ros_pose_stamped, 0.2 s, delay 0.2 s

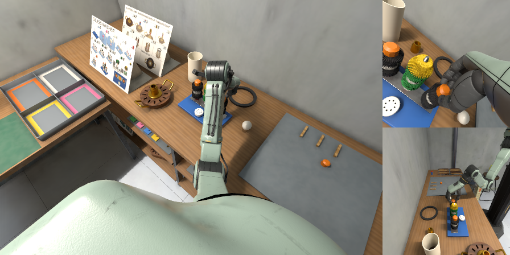R 620 334 156, 0 1 -100, 100 6 0, 24, tips 17 36 148, 31 78 150, 8 79 149, -13 48 74. Base. Camera 83 48 767, 42 38 -82, 67 -74 0
pose: {position: {x: 0.6201, y: 0.3339, z: 0.1556}, orientation: {x: -0.685, y: -0.729, z: -0.002, w: 0.003}}
gripper: {position: 0.0235}
thumb: {thumb_x: 0.0174, thumb_y: 0.0356, thumb_z: 0.1480}
index: {index_x: 0.0307, index_y: 0.0779, index_z: 0.1498}
middle: {middle_x: 0.0082, middle_y: 0.0786, middle_z: 0.1486}
ring: {ring_x: -0.0134, ring_y: 0.0484, ring_z: 0.0737}
base: {forward: 0.0000, left: 0.0000, turn_left: 0.000}

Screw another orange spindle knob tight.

pose: {position: {x: 0.6204, y: 0.3359, z: 0.1555}, orientation: {x: -0.871, y: -0.491, z: -0.001, w: -0.002}}
gripper: {position: 0.0085}
thumb: {thumb_x: 0.0182, thumb_y: 0.0385, thumb_z: 0.1476}
index: {index_x: 0.0304, index_y: 0.0765, index_z: 0.1496}
middle: {middle_x: 0.0083, middle_y: 0.0780, middle_z: 0.1486}
ring: {ring_x: -0.0134, ring_y: 0.0484, ring_z: 0.0723}
